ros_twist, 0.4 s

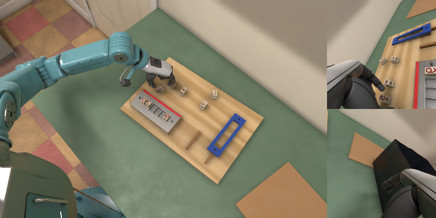R 465 -82 917, 0 0 -100, 100 0 0, 96, tips 15 -12 123, 21 106 124, 4 106 125. L 403 473 902, 0 -1 -100, -100 -7 0, 23, tips 15 -20 124, 15 -73 125, 7 -43 74. Base. Camera 413 34 1655, -1 41 -91, 100 -4 -3

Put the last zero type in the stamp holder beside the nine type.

right_twist: {linear: {x: 0.000, y: 0.000, z: 0.000}, angular: {x: 0.00, y: 0.00, z: 0.00}}
right_gripper: {position: 0.096}
right_thumb: {thumb_x: 0.000, thumb_y: 0.000, thumb_z: 0.000}
right_index: {index_x: 0.000, index_y: 0.000, index_z: 0.000}
right_middle: {middle_x: 0.000, middle_y: 0.000, middle_z: 0.000}
left_twist: {linear: {x: -0.016, y: 0.049, z: -0.050}, angular: {x: 0.00, y: 0.00, z: -0.35}}
left_gripper: {position: 0.023}
left_thumb: {thumb_x: 0.000, thumb_y: 0.000, thumb_z: 0.000}
left_index: {index_x: 0.000, index_y: 0.000, index_z: 0.000}
left_middle: {middle_x: 0.000, middle_y: 0.000, middle_z: 0.000}
cmd_vel: {linear: {x: 0.000, y: 0.000}, angular: {z: 0.000}}
